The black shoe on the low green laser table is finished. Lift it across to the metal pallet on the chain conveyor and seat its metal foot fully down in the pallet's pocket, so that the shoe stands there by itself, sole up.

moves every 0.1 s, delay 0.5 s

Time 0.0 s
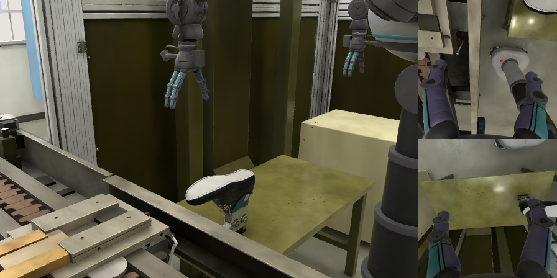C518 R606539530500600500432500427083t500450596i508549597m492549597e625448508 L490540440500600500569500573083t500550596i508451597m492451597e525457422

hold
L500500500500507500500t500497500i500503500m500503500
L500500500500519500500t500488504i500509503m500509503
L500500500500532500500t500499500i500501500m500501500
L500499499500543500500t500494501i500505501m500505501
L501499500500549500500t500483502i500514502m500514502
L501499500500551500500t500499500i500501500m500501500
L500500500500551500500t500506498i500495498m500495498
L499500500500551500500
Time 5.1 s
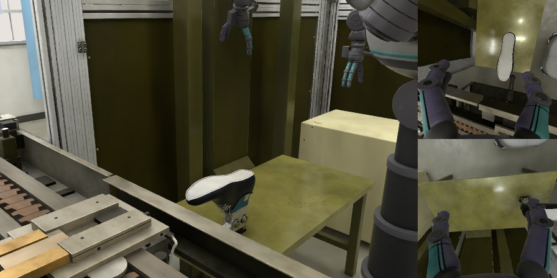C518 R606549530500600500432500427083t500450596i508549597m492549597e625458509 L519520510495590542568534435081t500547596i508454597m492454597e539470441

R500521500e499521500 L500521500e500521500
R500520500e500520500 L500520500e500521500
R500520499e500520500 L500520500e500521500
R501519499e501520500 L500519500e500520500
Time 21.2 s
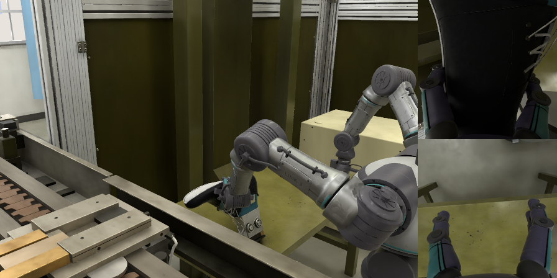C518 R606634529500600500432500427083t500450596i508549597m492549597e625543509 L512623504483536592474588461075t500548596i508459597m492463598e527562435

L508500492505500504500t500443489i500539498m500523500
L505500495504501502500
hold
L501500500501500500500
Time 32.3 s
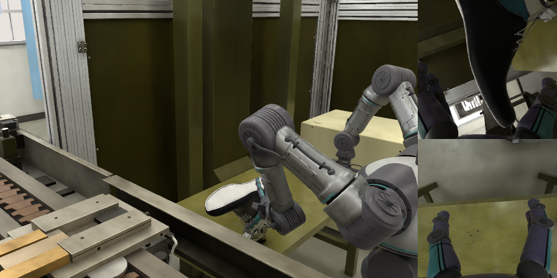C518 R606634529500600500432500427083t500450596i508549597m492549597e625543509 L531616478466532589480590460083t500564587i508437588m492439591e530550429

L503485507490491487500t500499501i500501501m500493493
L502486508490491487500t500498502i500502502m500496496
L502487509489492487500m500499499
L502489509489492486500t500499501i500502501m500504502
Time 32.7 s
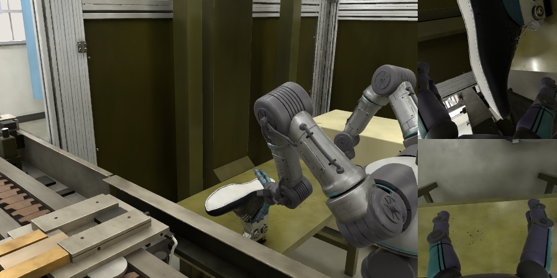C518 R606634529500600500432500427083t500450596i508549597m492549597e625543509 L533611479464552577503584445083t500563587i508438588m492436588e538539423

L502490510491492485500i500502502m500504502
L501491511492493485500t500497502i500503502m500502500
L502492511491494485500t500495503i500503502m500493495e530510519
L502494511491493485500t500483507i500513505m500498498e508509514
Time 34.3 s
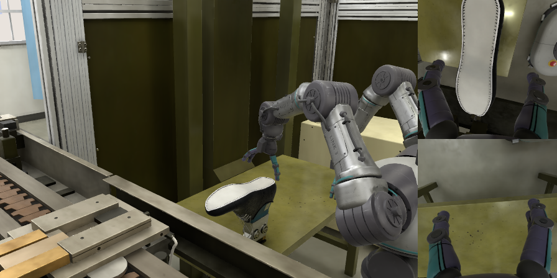C518 R606634529500600500432500427083t500450596i508549597m492549597e625543509 L538602498483598513572521434083t500551595i508450596m492440590e560543441

L502503505496499507500i500495499m500502502e494521509
L501502502498499505500t500512497i500491497m500499501
Li500496498m500501501
hold
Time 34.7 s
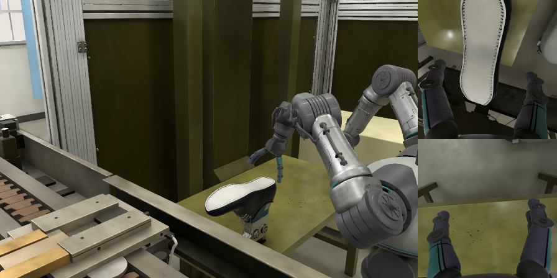C518 R606634529500600500432500427083t500450596i508549597m492549597e625543509 L540605502462593499570528434081t500544598i508455598m492448595e556553448

L499499500
hold
L500500500
hold
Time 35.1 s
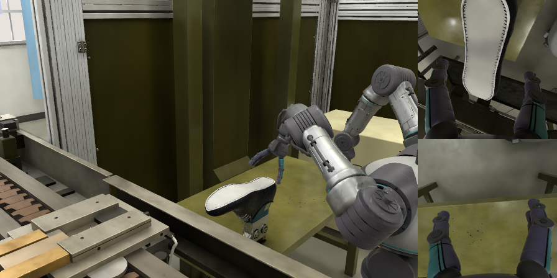C518 R606634529500600500432500427083t500450596i508549597m492549597e625543509 L541606503455589495569531435083t500549596i508452597m492450597e555559450

hold
hold
hold
hold
hold
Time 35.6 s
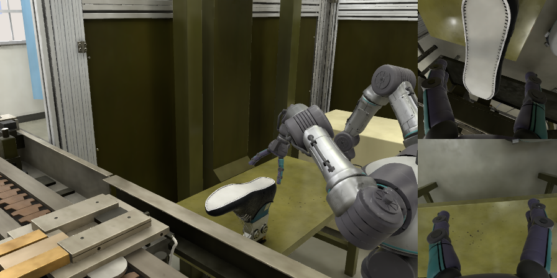C518 R606634529500600500432500427083t500450596i508549597m492549597e625543509 L541606503455589495569531434083t500550596i508451597m492451597e555559450

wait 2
L499501500e496504500
L496506500t500497500i500502500m500503500
L493512501t500489504i500508503m500509503e491510501
L489518501t500499500i500501500m500501500
L486522500500501500500t500496501i500503501m500503501
L486524499t500483502i500513502m500513502
L487523498t500502498i500499499m500499499
L489520498t500492501i500507501m500507501
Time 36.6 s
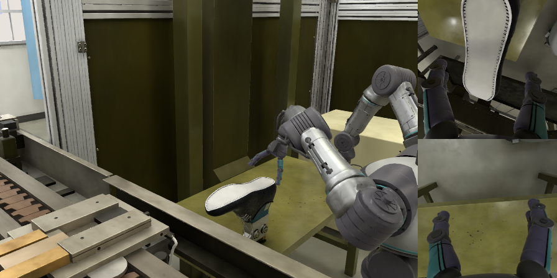C518 R606634529500600500432500427083t500450596i508549597m492549597e625543509 L540607503455589495569531434083t500548597i508452597m492452597e552562451

L490517499t500509497i500493498m500493498
L493512500t500507497i500495498m500495498
L496508500t500508497
Lt500504498
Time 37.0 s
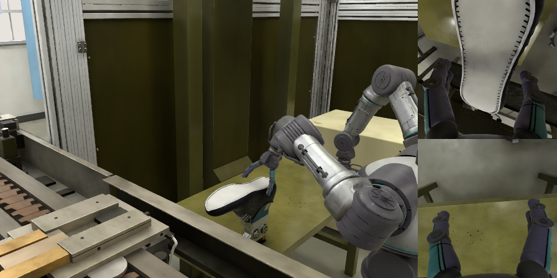C518 R606634529500600500432500427083t500450596i508549597m492549597e625543509 L534617503455589495568531434067t500538599i508460599m492460599e549566451

hold
Lt500497500i500501500m500502500
Lt500496501i500505500m500505500
Lm500505500
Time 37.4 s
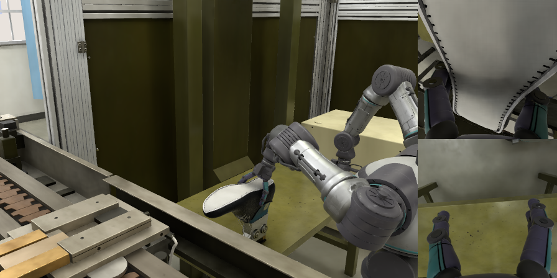C518 R606634529500600500432500427083t500450596i508549597m492549597e625543509 L530624503455589495568531434080t500547596i508456598m492456598e547570452

Li500504500m500505500
Li500504500m500505500
Li500504500m500505500
Li500504500m500505500
Li500504500m500505500
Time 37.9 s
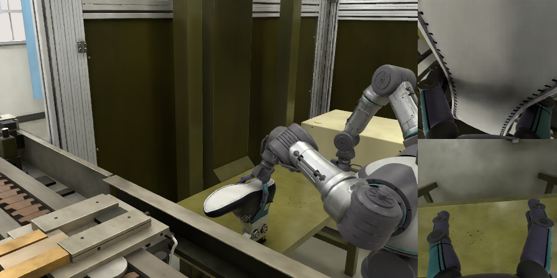C518 R606634529500600500432500427083t500450596i508549597m492549597e625543509 L530624503455589495568531434078t500547595i508457597m492457597e547570452

Li500504500m500505500
Li500504500m500501500
Li500504500
Li500505500
Lt500488502i500506500m500507501
Lt500468499i500520498m500522498
Lt500453491i500532493m500535493
Lt500451486i500538489m500540489
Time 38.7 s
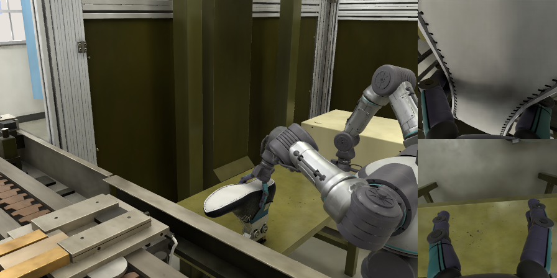C518 R606634529500600500432500427083t500450596i508549597m492549597e625543509 L530624503455589495568531434070t500546596i508466597m492464597e547570452

Lt500452485i500539487m500541487
Lt500452484
hold
Lm500541488
R500498500 L500497500
R500494500e500494500 L500493500e498495500
R500489500e500489501 L500488500e498490500
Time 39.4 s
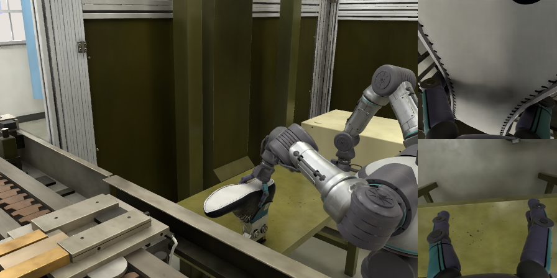C518 R606634529500600500432500427083t500450596i508549597m492549597e625543509 L530625503455589495568530434063t500541596i508468597m492465596e547570452

R500486500e499486501 L500481500e500484500
R501483499e499483500 L501477500e500480500
R501478499e500479499 L502470500e501474499
R500475499e502477498 L502467499e501472499
R500475500e502478498 L502469499e501474499
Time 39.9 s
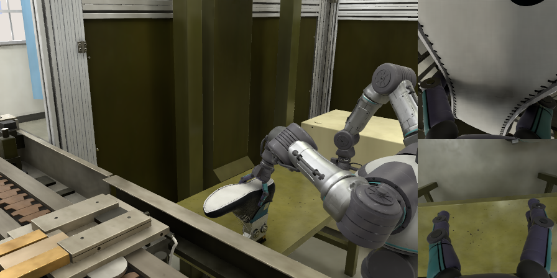C518 R605631530500600500432500427083t500450596i508549597m492549597e625540509 L530623503455589495568530434063t500541595i508468597m492465597e547568452

R501478500e501479499 L501474499e500478499
R501480500e500480500 L501476500e500479500
R500480499e500480501 L501476500e501479500
R500479499e500480501 L501475500e501478500
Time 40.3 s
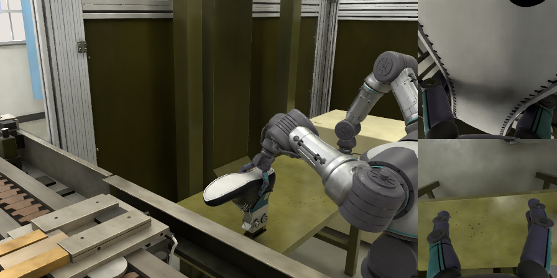C518 R606622530500600500432500427083t500450596i508549597m492549597e625531508 L530613503455589496568531434063t500541595i508468597m492465597e547559451

R501479499e500479500 L501475499e500477500
R501478500e500479500 L502474499e500477499
R500478500e500479499 L501473499e501477499
R500481499e500481500 L501477499e501479500
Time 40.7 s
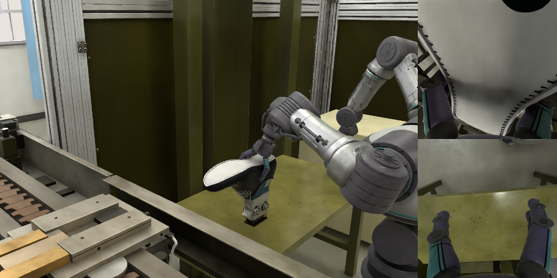C518 R606613530500600500432500427083t500450596i508549597m492549597e626522508 L530603503455589495568531434063t500541595i508468597m492465597e547550451

R500482499e500482501 L501478500e501480500
R500481499e499481501 L501477500e500480500
R501479500e500479500 L502475499e500478500
R501479500e500480500 L502475499e500478500
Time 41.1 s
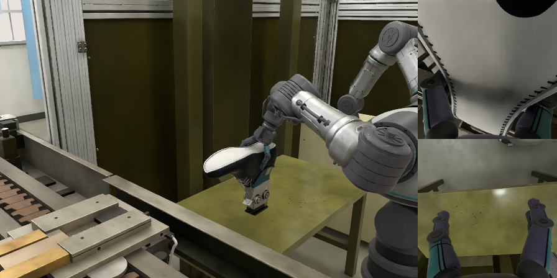C518 R606603530500600500432500427083t500450596i508549597m492549597e626513508 L530594503455589495568531434063t500541595i508468597m492465597e547540451

R501480499e500480500 L501476500e501478500
R500479499e500480500 L501475500e501478500
R500480499e500480500 L501475499e500478500
R501479499e500480500 L501475499e500478499
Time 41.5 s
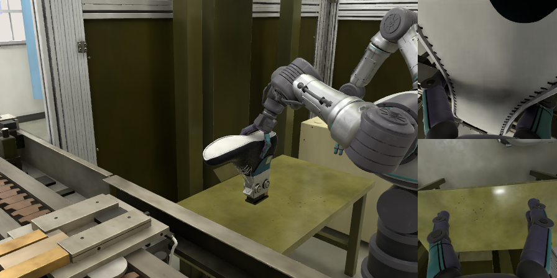C518 R606595530500600500432500427083t500450596i508549597m492549597e626505508 L530585503455589495568531434063t500541595i508468597m492465597e547532451

R501479499e500479500 L501475499e500478500
R500479500e500479500 L502475499e501477500
R500479500e500480500 L502476499e501478500
R501480499e500480500 L501476500e501479500
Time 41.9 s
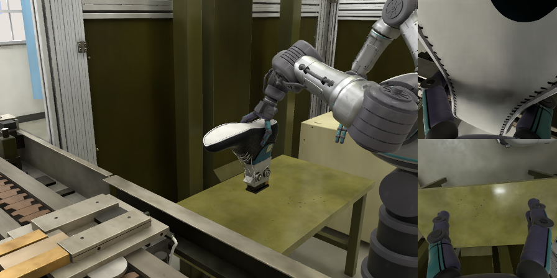C518 R605586530500600500432500427083t500450596i508549597m492549597e626496508 L530576503455589495568531434063t500541595i508468597m492465597e547523451

R501480499e500480500 L501475500e500479500
R501480499e500480500 L502475499e500478500
R500479499e500480500 L502476499e500478500
R500479500e500480500 L501476499e501478500
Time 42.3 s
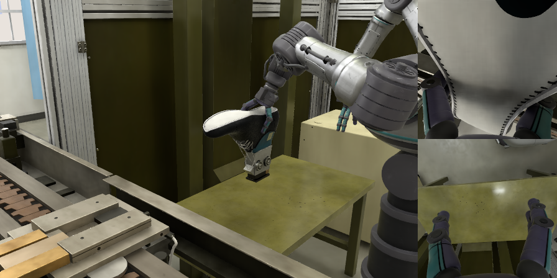C518 R605577530500600500432500427083t500450596i508549597m492549597e626487508 L530568503455589495568531434063t500541595i508468597m492465597e547514451

R501481500e500481501 L501476499e501479500
R501483499e499482501 L502478499e500480500
R501485499e497483502 L502481499e500482500
R500489499e497487502 L501485500e500486501
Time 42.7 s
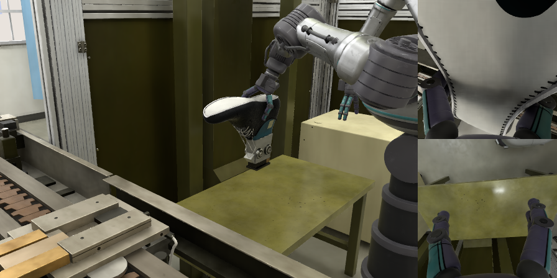C518 R606568529500600500432500427083t500450596i508549597m492549597e626478508 L530559503455589495568531434063t500541595i508468597m492465597e547505451

R500493499 L501490500
hold
hold
L501494499
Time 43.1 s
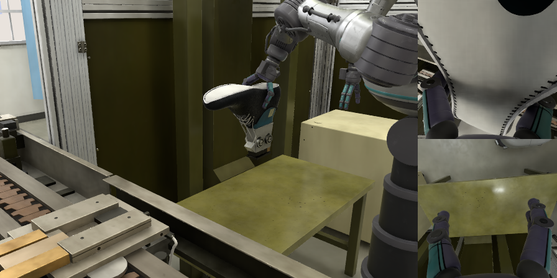C518 R606561530500600500432500427083t500450596i508549597m492549597e625470508 L530551503455589495568531434063t500541595i508468597m492465597e547497451

L501494499
hold
L500494498
L497494494
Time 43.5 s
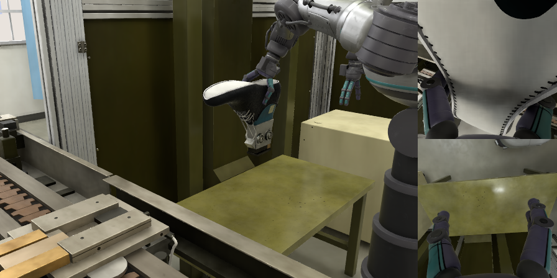C518 R605559530500600500432500427083t500450596i508549597m492549597e625468508 L530550503455589495568531434063t500541595i508468597m492465597e547496451

L493493490
L489491485
L485490479
L481489473
L477487468499499499500
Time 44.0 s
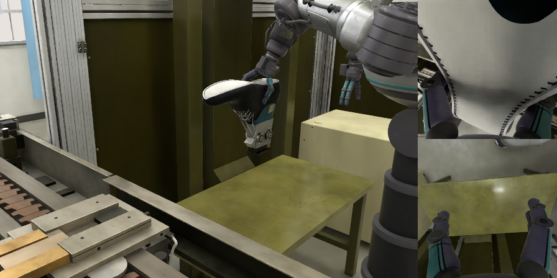C518 R606559530500600500432500427083t500450596i508549597m492549597e625468508 L529549502455589495568531434063t500541595i508468597m492465597e546494451

L473485464
L470485461e475481466
L469485460
L469485461
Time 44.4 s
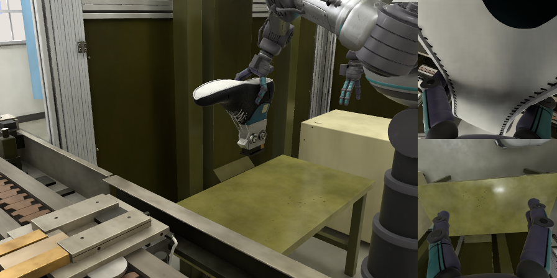C518 R605559530500600500432500427083t500450596i508549597m492549597e625468508 L522547493455589496568531434063t500541595i508468597m492466597e538487444

L468486461
L468487461499500500500e484494463
L468489461
L467491462
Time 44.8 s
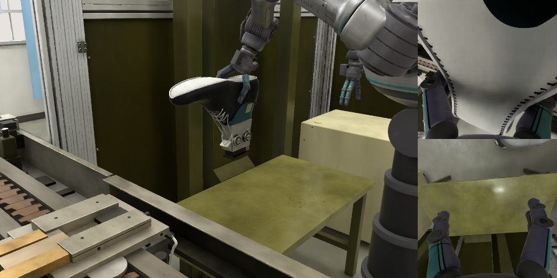C518 R605559530500600500432500427083t500450596i508549597m492549597e625468509 L508543477456590495569530434063t500541595i508468597m492466597e528479430

L468492463
L468492463
L468493461499500500500e492508467
L467494461
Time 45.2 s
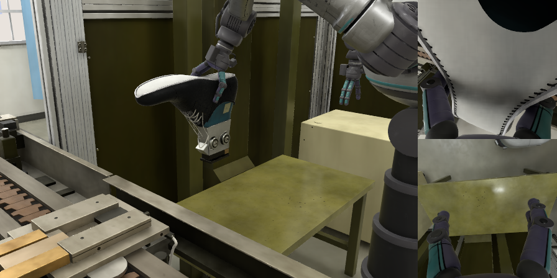C518 R605559529500600500432500427083t500450596i508549597m492549597e625468509 L493540460456590494569529434063t500541595i508468597m492466597e521476413

L468495461
L470495461
L470496461
L469498462
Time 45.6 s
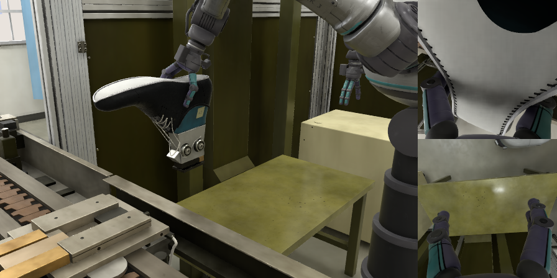C518 R605559529500600500432500427083t500450596i508549597m492549597e625468509 L478538443456590494569529433063t500541595i508468597m492466597e517478398

L467499463499500500500
L467498464e494517493
L470497467
L474497470
